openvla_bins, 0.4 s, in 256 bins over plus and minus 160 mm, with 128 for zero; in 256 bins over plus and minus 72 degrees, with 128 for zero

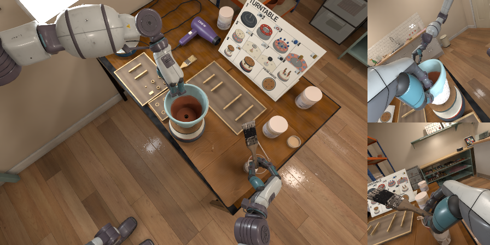R 279 163 786, -16 -55 82, 96 -29 -1, 7, tips 23 47 151, 33 75 154, 8 73 153. L -39 -124 789, 10 44 89, -61 -68 40, 0, tips 21 -47 152, 34 -66 154, 9 -67 154. Base. Camera 1695, -1 -34 -94

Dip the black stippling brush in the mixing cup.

128 120 106 128 128 127 0 128 128 128 128 128 128 128 128 128 128 128 128 128 128 128 0 128 128 128 128 128 128 128 128 128 128 128 128
